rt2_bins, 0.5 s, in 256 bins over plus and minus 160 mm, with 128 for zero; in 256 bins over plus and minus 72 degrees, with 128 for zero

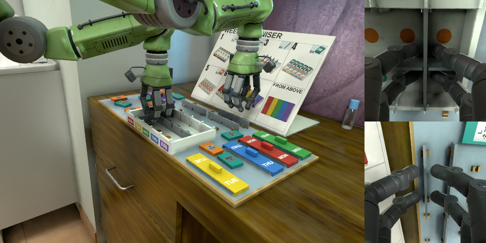R 644 -84 72, 0 0 -100, -100 0 0, 12, tips 18 -14 147, 18 14 147, -18 14 147, -18 -14 146. L 447 52 31, -1 0 -100, 2 100 0, 12, tips 18 14 146, 18 -14 146, -18 -15 147, -18 15 147. Base. Camera 81 -541 309, 57 73 -39, 80 -60 4

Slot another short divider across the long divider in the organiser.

0 128 144 98 127 128 128 230 128 128 128 128 128 128 128 128 128 128 128 128 179 141 170 128 127 57 230 128 128 128 128 128 128 128 128 128 128 128 128 128 128 128
